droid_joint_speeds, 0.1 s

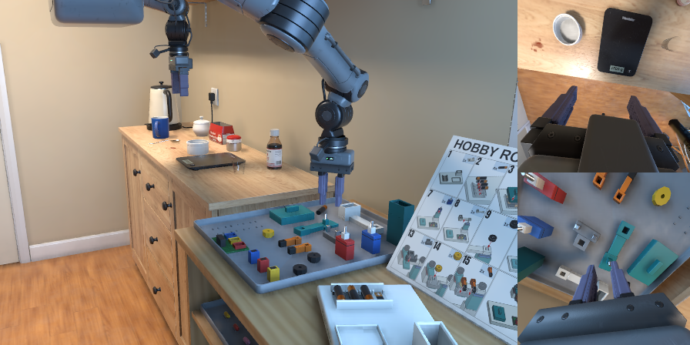R joints 56 39 -86 75 -65 -20 77, 478 -266 80, 0 1 -100, -69 72 0, 27. L joints 5 92 -21 119 -76 -6 118, 319 473 283, 0 0 -100, 0 -100 0, 94. Torso joints 739. Base. Camera -132 -1178 441, 40 88 -26, 91 -42 0

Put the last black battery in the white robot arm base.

[0.02, -0.69, 0.06, -0.68, -0.06, -0.06, 0.26, 0.71, 0.00, 0.00, 0.00, 0.00, -0.01, 0.00, 0.00, 0.00, 0.000, 0.000, 0.000, 0.00]
